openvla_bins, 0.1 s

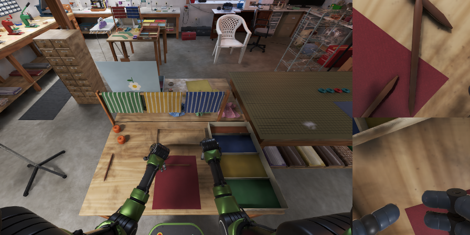R 188 248 940, -1 67 74, -23 72 -65, 22, tips 0 -20 130, 12 19 131, -12 19 131. L -119 281 921, 0 67 75, -53 -63 56, 126, tips 0 73 146, 12 -72 147, -12 -73 147. Base. Head 0 48. Camera 941, 0 -67 -74

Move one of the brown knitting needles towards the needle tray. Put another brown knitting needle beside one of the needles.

128 128 128 128 128 128 44 128 128 128 128 128 128 128 128 128 128 129 129 128 127 127 238 128 123 128 128 133 128 128 133 128 128 128 128 128 128
